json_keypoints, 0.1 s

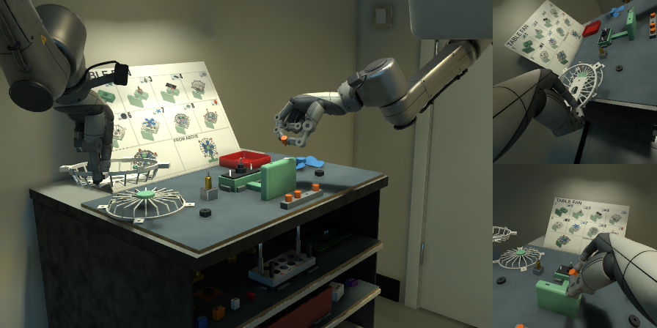R 524 -70 119, 20 55 -81, 95 8 29, 0, tips 18 41 122, 18 66 124, 7 49 68, -11 47 61. L 521 345 133, 0 0 -100, -77 64 0, 7, tips 16 -34 134, 17 -66 136, 7 -48 67, -11 -47 60. Camera -245 675 346, 75 -62 -25, -64 -77 -2
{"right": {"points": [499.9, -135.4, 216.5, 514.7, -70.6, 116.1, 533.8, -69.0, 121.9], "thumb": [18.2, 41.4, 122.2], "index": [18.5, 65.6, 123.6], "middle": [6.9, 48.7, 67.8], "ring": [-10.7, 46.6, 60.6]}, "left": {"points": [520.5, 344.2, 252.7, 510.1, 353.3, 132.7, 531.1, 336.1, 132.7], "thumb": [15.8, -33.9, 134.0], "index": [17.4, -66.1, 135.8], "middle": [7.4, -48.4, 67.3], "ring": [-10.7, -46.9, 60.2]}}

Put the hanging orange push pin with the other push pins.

{"right": {"points": [457.2, -145.7, 198.1, 476.1, -64.5, 111.2, 495.4, -66.9, 115.5], "thumb": [18.1, 49.5, 119.0], "index": [19.4, 59.7, 121.3], "middle": [6.9, 48.7, 67.9]}, "left": {"points": [520.7, 344.4, 252.4, 513.1, 351.2, 132.4, 528.5, 338.5, 132.3], "thumb": [17.8, -53.6, 127.1], "index": [20.2, -45.0, 128.1], "middle": [7.4, -48.5, 67.2], "ring": [-10.7, -47.0, 60.2]}}
